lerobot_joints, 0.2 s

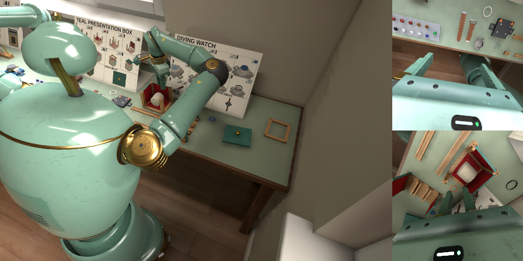R joints 131 19 -95 96 -106 108 -104, 533 -41 146, 1 1 -100, 57 82 1, 25. L joints 36 131 2 130 161 -95 60, 377 348 209, 0 0 -100, 0 -100 0, 110. Torso joints 122. Base. Camera -121 -505 749, 60 26 -76, 42 -91 2
{"right_j1.pos": 130.7, "right_j2.pos": 19.0, "right_j3.pos": -95.4, "right_j4.pos": 95.9, "right_j5.pos": -105.9, "right_j6.pos": 107.9, "right_j7.pos": -103.6, "right_grip.pos": 22, "left_j1.pos": 36.5, "left_j2.pos": 130.8, "left_j3.pos": 1.6, "left_j4.pos": 130.4, "left_j5.pos": 161.3, "left_j6.pos": -94.7, "left_j7.pos": 59.5, "left_grip.pos": 100, "t1.pos": 122.3, "forward.pos": 0.0, "left.pos": 0.0, "turn_left.pos": 0.0}

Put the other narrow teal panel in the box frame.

{"right_j1.pos": 130.2, "right_j2.pos": 26.4, "right_j3.pos": -94.9, "right_j4.pos": 100.9, "right_j5.pos": -107.7, "right_j6.pos": 110.2, "right_j7.pos": -90.1, "right_grip.pos": 22, "left_j1.pos": 36.4, "left_j2.pos": 130.8, "left_j3.pos": 1.7, "left_j4.pos": 130.5, "left_j5.pos": 161.2, "left_j6.pos": -94.7, "left_j7.pos": 59.5, "left_grip.pos": 100, "t1.pos": 122.5, "forward.pos": -0.1, "left.pos": 0.0, "turn_left.pos": 0.0}
